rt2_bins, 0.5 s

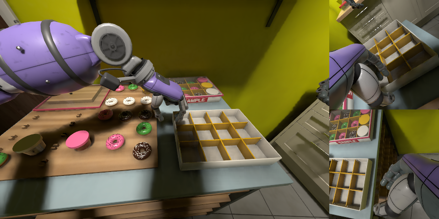R 411 -440 181, -41 68 -61, 81 -3 -59, 39, tips 15 20 124, 21 74 125, 4 74 125, -12 75 122. L 461 -36 87, 1 -4 -100, 1 100 -4, 34, tips 15 -22 125, 24 -71 125, 6 -71 126, -10 -40 66. Base. Camera 221 -6 323, 76 -5 -65, -7 -100 0

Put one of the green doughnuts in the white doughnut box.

0 128 128 128 128 128 128 151 128 128 128 128 128 128 128 128 128 128 128 128 138 175 121 135 131 130 132 128 128 128 128 127 128 128 127 128 128 128 128 128 128 128
